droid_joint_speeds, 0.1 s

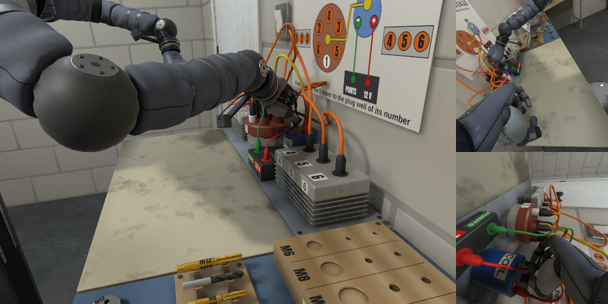R joints 52 35 -66 89 50 -31 -52, 664 -82 114, 77 -4 -64, 5 100 0, 0, tips 19 36 108, 18 57 109, 6 45 62, -10 43 56, -22 41 51. L joints 89 76 -108 116 115 -48 -42, 392 242 142, -16 -6 -98, -34 94 0, 11, tips 17 -29 106, 18 -65 107, 7 -44 74, -10 -40 66, -22 -39 59. Torso joints 786. Base. Camera 372 -721 321, 18 91 -37, 98 -21 -6

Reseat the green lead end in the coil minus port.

[-0.03, 0.02, 0.00, 0.03, -0.03, 0.01, 0.01, 0.99, 0.000, 0.000, 0.000, 0.000, 0.000, 0.000, 0.000, 0.000, 0.000, 0.000, 0.000, 0.000, 0.000, 0.000, 0.000, 0.00, 0.01, 0.00, 0.00, 0.01, 0.00, -0.02, 0.89, 0.000, 0.000, 0.000, 0.000, 0.000, 0.000, 0.000, 0.000, 0.000, 0.000, 0.000, 0.000, 0.000, 0.000, 0.000, 0.000, 0.000, 0.000, 0.00]
